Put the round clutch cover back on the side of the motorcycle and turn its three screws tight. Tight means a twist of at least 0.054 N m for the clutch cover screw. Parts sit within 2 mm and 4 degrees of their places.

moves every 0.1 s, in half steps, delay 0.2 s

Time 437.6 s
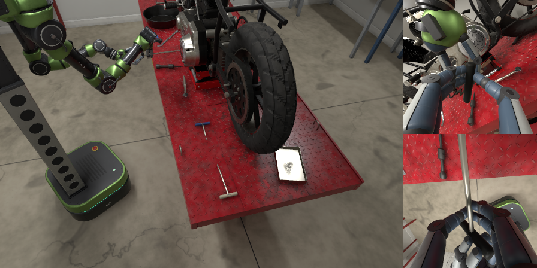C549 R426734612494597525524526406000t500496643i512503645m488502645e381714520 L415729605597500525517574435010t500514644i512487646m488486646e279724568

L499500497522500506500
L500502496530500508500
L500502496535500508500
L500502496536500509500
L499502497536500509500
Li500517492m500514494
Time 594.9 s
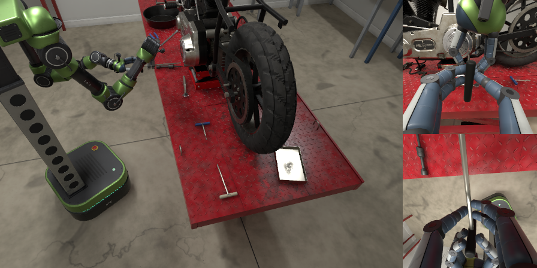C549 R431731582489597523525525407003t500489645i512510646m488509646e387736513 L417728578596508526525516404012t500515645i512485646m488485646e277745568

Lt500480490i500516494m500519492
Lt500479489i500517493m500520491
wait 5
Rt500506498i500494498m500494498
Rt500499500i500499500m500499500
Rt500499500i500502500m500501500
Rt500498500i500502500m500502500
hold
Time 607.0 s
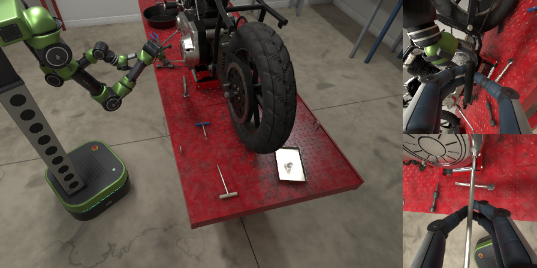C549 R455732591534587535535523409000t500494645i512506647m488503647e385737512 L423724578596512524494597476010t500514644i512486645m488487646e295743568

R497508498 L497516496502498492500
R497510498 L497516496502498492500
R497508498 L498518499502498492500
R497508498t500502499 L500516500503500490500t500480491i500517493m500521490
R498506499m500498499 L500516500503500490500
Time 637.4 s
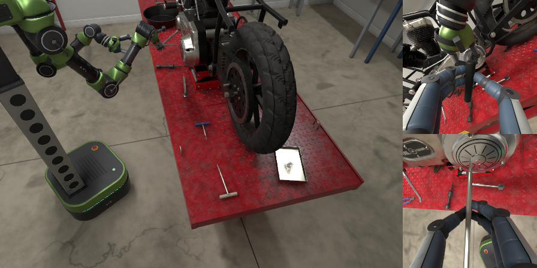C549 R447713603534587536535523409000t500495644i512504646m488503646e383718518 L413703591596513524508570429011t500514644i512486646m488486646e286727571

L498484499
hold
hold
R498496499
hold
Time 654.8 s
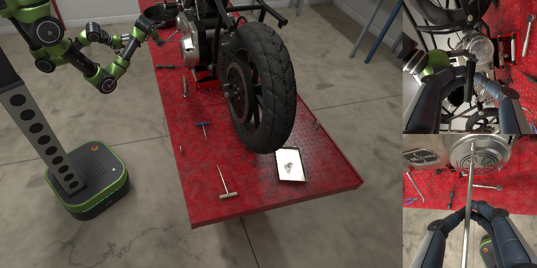C549 R447707603535587536535523409000t500495645i512503647m488503646e383711517 L416701591596514523478592531011t500514644i512486645m488487645e291719569

R498496499 L499500502527504506500
L500502500527504506500
L500502500527504506500
L500502500525504505500
L499502502525504505500
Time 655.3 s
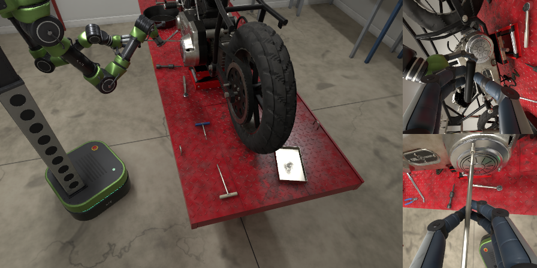C549 R447706603535587536535523409000t500495645i512503647m488503646e383711517 L416701591596514524476586545011t500514644i512486645m488487645e291719568

L497502501525504505500
L497502501527504506500
L496502500527504506500
L495502502527504506500
L495502502525504505500
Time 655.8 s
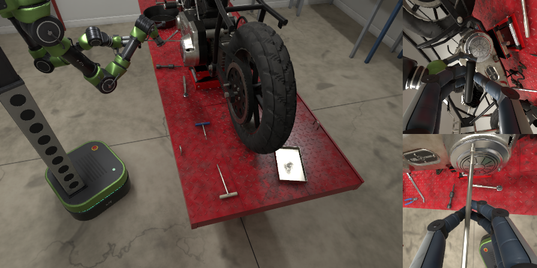C549 R447706603534587535535523409000t500495645i512503647m488503646e383711517 L416702591596514524474576559011t500514644i512486645m488487645e290719568

L495500502525504505500
L496500503525502505500
L497500501519502504500
hold
hold
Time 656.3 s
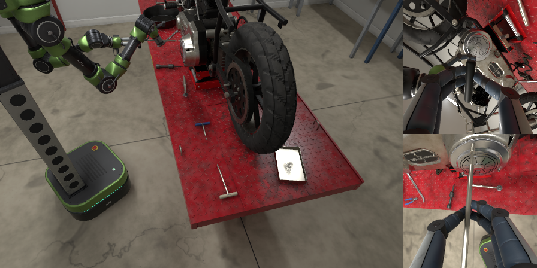C549 R447706603534587536535523409000t500495645i512503647m488503646e383711517 L416702592596514524472564572011t500514644i512486645m488487645e289719568

hold
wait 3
R496502500 L497504498502500497500
R496506500 L497510498501500494500
R496510500 L496514500502502492500
R496510500 L497516501503502490500
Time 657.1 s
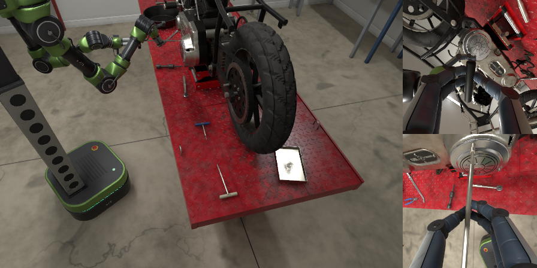C549 R447707603534587536535523409000t500495645i512503647m488503646e383711517 L416703592596514524473562574011t500514644i512486645m488487645e289719568

R496510500t500502500i500499499m500499499 L497516501503502490500
R497510498 L496518500503500490500
R497510498 L497518498502500492500
R497508498m500499499 L498520499502500492500
R496508500t500501499 L498518499502500492500
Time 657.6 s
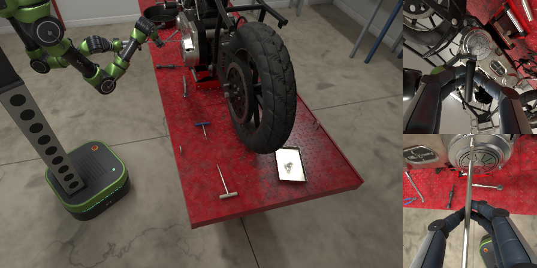C549 R447709603534587535535523409000t500495645i512504646m488503646e382712516 L416706592597508524476562575011t500514644i512486645m488487645e285720568

R496506500 L498518499503502490500
L498512499
R498502499t500502499i500498499m500498499
hold
R498500499
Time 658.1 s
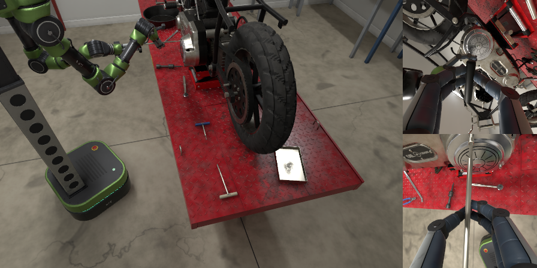C549 R447710603535587536535523409000t500495645i512504646m488504646e381712516 L416709592597503524480562576011t500514644i512486645m488487645e282720568

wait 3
L497498501506500501500
L497498501514500503500
L499498502522500506500
L500500500525500505500
L500500500527500506500
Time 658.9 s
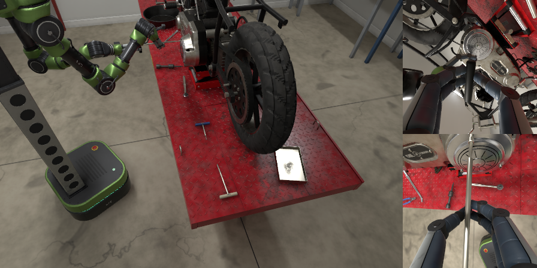C549 R447711603535587536535523409000t500495644i512504646m488504646e381712516 L416710592597502524480560577011t500514644i512486645m488487645e282720568

L500500500525500505500
L499500502519500504500
hold
hold
hold
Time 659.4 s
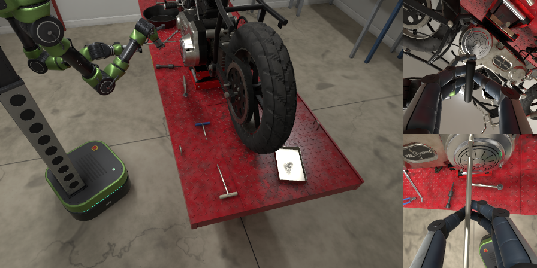C549 R447711603535587536535523409000t500495645i512504646m488504646e381712516 L416710593597502524477546586011t500514644i512486645m488487645e282720568

hold
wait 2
R492502498498500503500t500505498i500496498m500495498
R485506494497500510500t500509496i500492497m500492497
R471506491495500520500t500511495i500491496m500491496
R457504487493500533500t500509495i500492496m500492496
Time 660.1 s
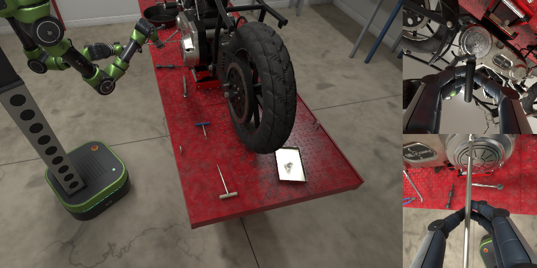C549 R446711603534587535535523409000t500496644i512503646m488503646e381712516 L416710593597502525477545586011t500514644i512486645m488487645e282720568

R444500485490500543500t500507497i500494497m500494497
R435498484487500548500
R434494483487500548500t500508496i500493497m500493497
R437492485488500546500t500507496i500494497m500494497
R451488489491500536500
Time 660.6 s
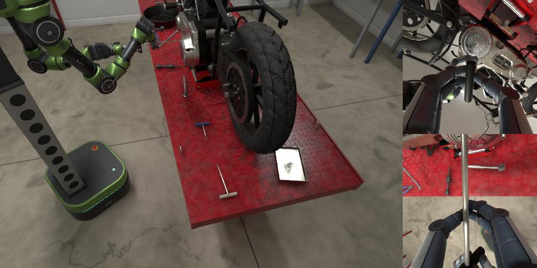C549 R437712600513594530529525408000t500497644i512503646m488502646e383711517 L416710593597502525477545586011t500514644i512486645m488487645e282720568

R466486490494500524500t500508496m500493497
R482484495497500514500t500509495i500492496m500492496
R490486497t500510495m500490496
hold
hold
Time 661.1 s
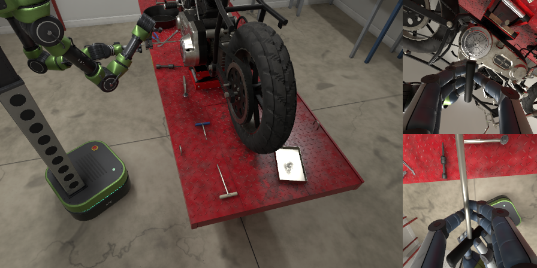C549 R429710598494597525524526406000t500497644i512502646m488502646e385710519 L416710593597502524477545586011t500514644i512486645m488487645e282720568

Rm500491496
hold
hold
hold
hold
hold
hold
hold
hold
hold
hold
hold
hold
hold
hold
hold
hold
hold
hold
hold
hold
hold
hold
hold
hold
hold
hold
hold
hold
hold
hold
hold
hold
hold
hold
hold
Lt500481492i500518492m500521489
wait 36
Lt500487495i500512495m500514494
Lt500497499i500503499m500503499
Lt500501500i500499500m500499500
Lt500502500i500498500m500498500
Lt500503500i500497500m500497500
Lt500506500i500495500m500495500
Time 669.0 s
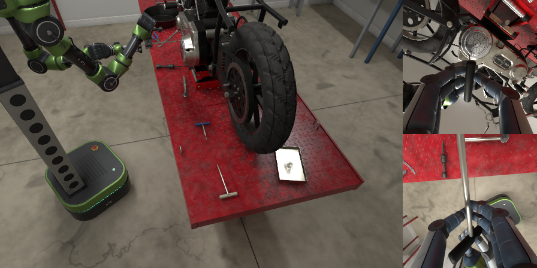C549 R429709598493597525524526406000t500497644i512502646m488501646e386709519 L416710593597502524477545587013t500515645i512485646m488485646e282720568

Lt500515500i500486500m500485500
Lt500522501i500479501m500478501
Lt500526501i500473501m500474501
Lt500527500i500472500m500473500
Lt500523500i500476500m500477500
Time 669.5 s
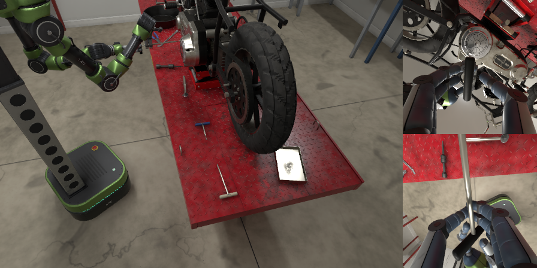C549 R429709598493597525524526406000t500497644i512502646m488502646e386709519 L416710593597502524477545587050t500534645i512468647m488467647e282720568

hold
hold
hold
hold
hold
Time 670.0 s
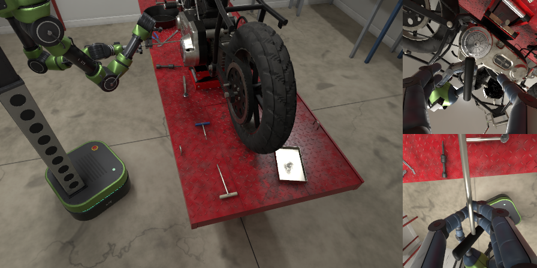C549 R429709598493597525524526406000t500497644i512502646m488502646e386709519 L416710593597502524477545587104t500561646i512440647m488440647e282720568

L495498497m500499500
L482498495
L469498490
L458498488
L457500487488500498500
L468498491451498489500
L482500495411498478500
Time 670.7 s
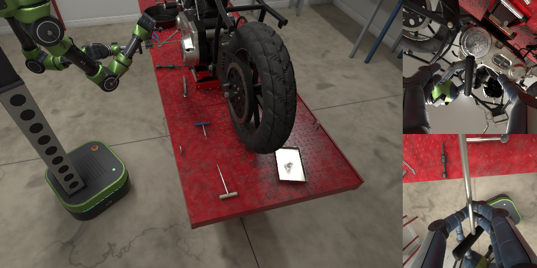C549 R429709598493597525524526406000t500497644i512502646m488502646e386709519 L412710592597502524477545587105t500561646i512440647m488439647e279720568

L494498499383496471500
L498498499369496468500
L498498499363498467500
L498498499360498467500
L497498498360498467500
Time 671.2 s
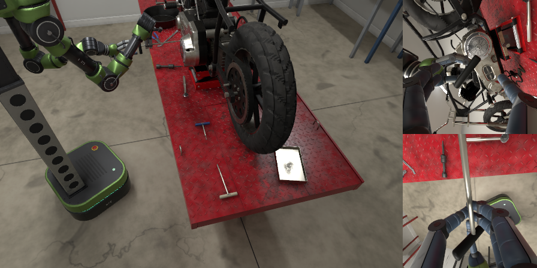C549 R429709598493597525524526406000t500497644i512502646m488502646e386709519 L409710591597502525489593536105t500561646i512440647m488439647e276720568

L497496498360498467500
L497496498361498466500
L497488501373498468500
L495468504411498475500
L494444510450500483500
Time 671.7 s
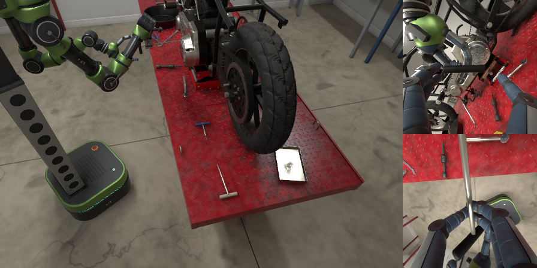C549 R429709598493597525524526406000t500497644i512502646m488502646e386709519 L409710591597503525509589456105t500561646i512440647m488439647e274720568

L493426512
L498426515494500494500
L513446514
L524470514
L529488509501500498500
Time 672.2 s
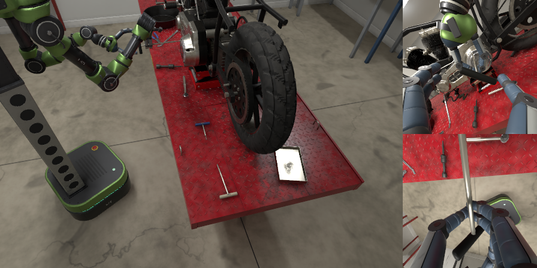C549 R429709598493597525524526406000t500497644i512502646m488502646e386709519 L409700593597501525517571432105t500561646i512440647m488439647e275720568

L524504511
L511526522
L496544539
L487544559
L481528574
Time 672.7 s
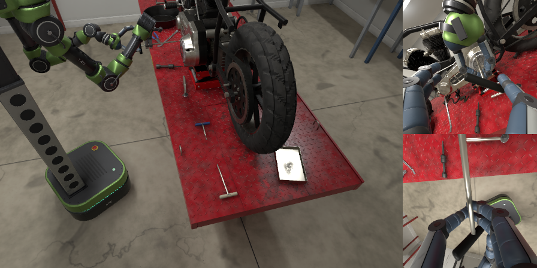C549 R429709598493597525524526406000t500497644i512502646m488502646e386709519 L413699596597501525517571432105t500561646i512440647m488439647e281720569

L478498580
L480468573
L485440556
L491420532
L500416500
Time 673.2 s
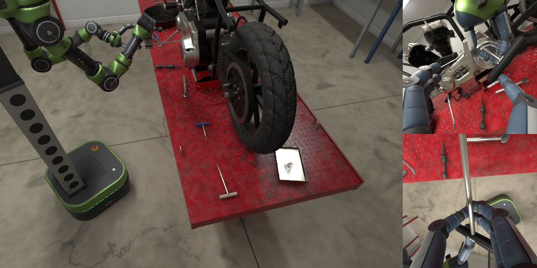C549 R429709598493597525524526406000t500497644i512502646m488502646e386709519 L410702610597501525517571432105t500562646i512440647m488439647e281720570

L506422469
L514440442
L520466424
L520498419
L515528424
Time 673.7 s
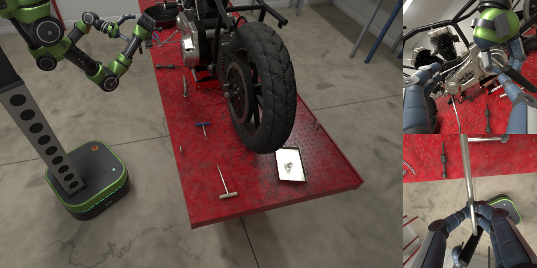C549 R429709598493597525524526406000t500497644i512502646m488502646e386709519 L412687606597501525517571432105t500562646i512440647m488439647e288719573

L510558441
L504574463
L496582495t500501499
L491576525t500502499
L483558555
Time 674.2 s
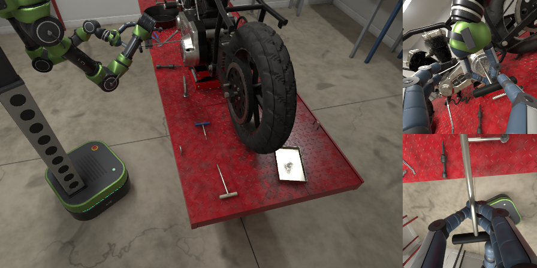C549 R429709598493597525524526406000t500497644i512502646m488502646e385710519 L414695596597501525518571432104t500561646i512440647m488439647e284720570

L479532575
L477500581
L480470576
L485442556
L491422532t500499501
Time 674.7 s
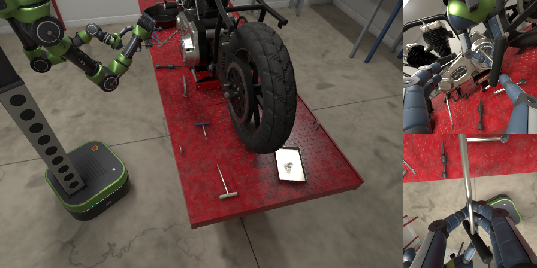C549 R429709598493597525524526406000t500497644i512502646m488502646e386709519 L411703607597501525517571432107t500563645i512440647m488439647e280720570

L499416497
L506420469t500498501
L512440442
L514466425
L516498417
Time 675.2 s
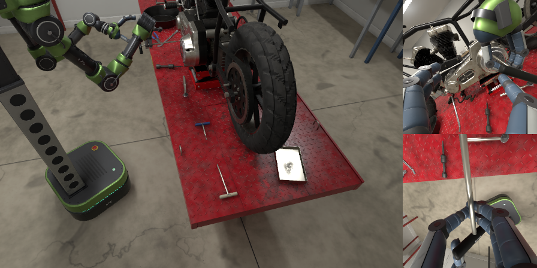C549 R429709598493597525524526406000t500497644i512502646m488502646e386709519 L411689609597501525517571432105t500562646i512440647m488439647e287719573

L515528424
L513554441
L507572467
L498578499
L493572521
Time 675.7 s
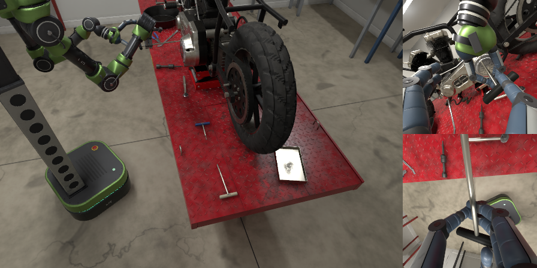C549 R429709598493597525524526406000t500497644i512502646m488502646e385709519 L414692597597501525517571432104t500561646i512440647m488439647e285720571

L491550525t500501499
hold
L496510507
Lt500501500
hold
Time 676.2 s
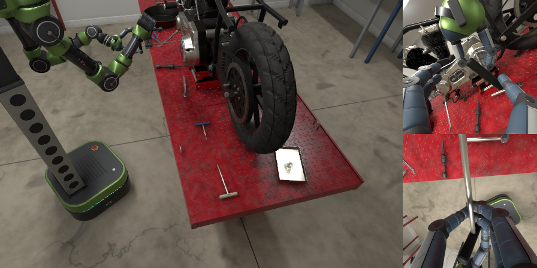C549 R429709598493597525524526406000t500497644i512502646m488502646e385709519 L414703599597500525517571432105t500562645i512440647m488439647e280720569

hold
L492504527
L484504553
L480488573
L479466575t500499500
L484440557
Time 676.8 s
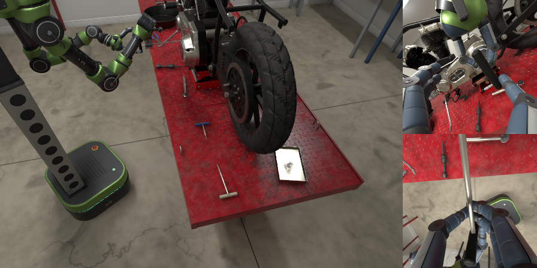C549 R429709598493597525524526406000t500497644i512502646m488502646e385709519 L413704602597501525517571432106t500563645i512440647m488439647e281720570

L491420532
L499416497
L508420465t500499501
L515444437
L519468421
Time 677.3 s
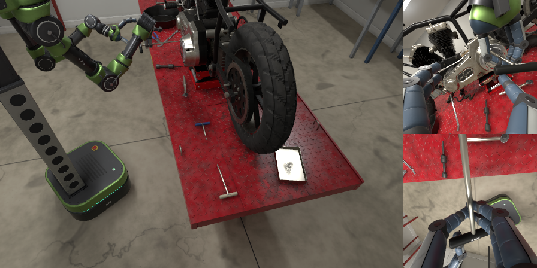C549 R429709598493597525524526406000t500497644i512502646m488502646e386709519 L410694612597500525517571432106t500562645i512440647m488439647e286720573

L518504418
L514536425
L508564449
L504580477
L495582513t500501499
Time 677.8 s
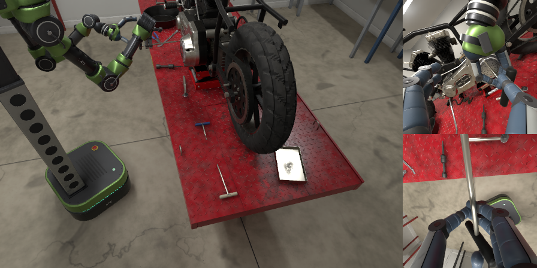C549 R429709598493597525524526406000t500497644i512502646m488502646e385709519 L414689599597501525517571432104t500561646i512440647m488439647e287720572

L487572543
L480546569
L478514584
L478478580
L479448566
